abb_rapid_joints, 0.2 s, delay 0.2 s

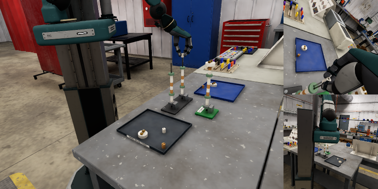R joints -96 42 117 -17 -1, -14 531 267, 1 3 -100, -12 99 3, 6, tips 15 35 125, 22 56 125, 4 55 126. Torso joints 877. Base. Camera 899 351 473, -91 -4 -42, -1 100 -8
MoveAbsJ [-96.4,41.6,117.2,-17.4,-0.9], vmax, fine, tool0;
g_MoveTo 6.1;
Set_thumb [14.7,34.7,124.7];
Set_index [21.6,56.2,125.3];
Set_middle [3.9,55.5,125.5];
Set_torso [876.8];
Set_base [0.0,0.0,0.0];

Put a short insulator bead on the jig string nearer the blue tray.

MoveAbsJ [-96.5,42.1,117.1,-17.8,-0.8], vmax, fine, tool0;
g_MoveTo 0.0;
Set_thumb [15.2,40.2,123.0];
Set_index [21.2,53.1,124.4];
Set_middle [4.1,53.4,124.2];
